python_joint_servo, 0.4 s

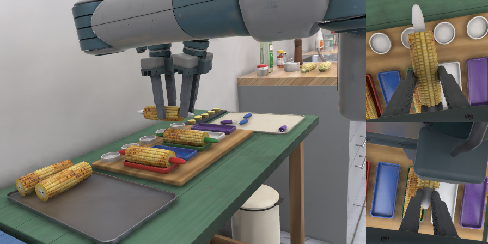R joints 95 31 -96 121 -104 85 -88, 561 -99 113, 27 0 -96, -1 -100 0, 18. L joints 88 1 -87 74 -92 92 73, 632 -99 106, -1 0 -100, -1 -100 0, 44. Torso joints 701. Base. Camera 23 654 321, 57 -78 -25, -82 -57 -10
right.servo_j([1.652, 0.543, -1.678, 2.116, -1.820, 1.482, -1.541])
right.gripper.move(0.018)
left.servo_j([1.544, 0.014, -1.525, 1.289, -1.608, 1.612, 1.268])
left.gripper.move(0.044)
torso.move(0.701)
base.move(0.000, 0.000, 0.000)

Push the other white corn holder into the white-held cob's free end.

right.servo_j([1.650, 0.546, -1.674, 2.120, -1.814, 1.477, -1.539])
right.gripper.move(0.033)
left.servo_j([1.542, 0.019, -1.525, 1.295, -1.615, 1.602, 1.270])
left.gripper.move(0.034)
